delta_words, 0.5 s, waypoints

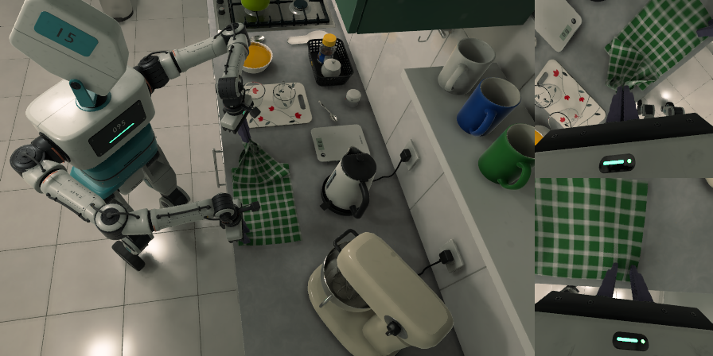R -9 1219 472, 26 97 2, 8 0 -100, 28. L -18 1057 777, 20 98 3, -44 12 -89, 3. Camera 1237, 5 86 50, 100 -5 0

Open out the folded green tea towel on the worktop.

R right 1 down 1 near 11 tipaway 0 close 23 L right 0 open 3
